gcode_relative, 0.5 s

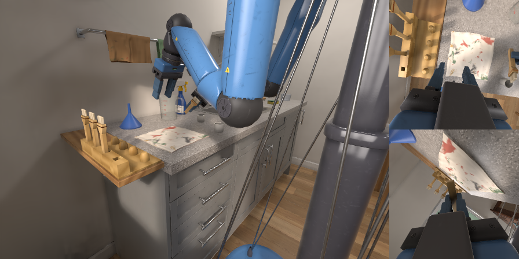R 506 -68 1027, 1 88 -47, -63 -36 -69, 15. L 428 159 1118, 42 1 -91, 1 -100 0, 45. Base. Camera -110 573 1199, 64 -70 -31, -74 -68 1

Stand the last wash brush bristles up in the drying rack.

T1 G91 G1 X-2.2 Y26.0 Z4.2 A8.5 B17.2 C-2.8 S0.0
T2 G91 G1 X2.6 Y-23.3 Z3.1
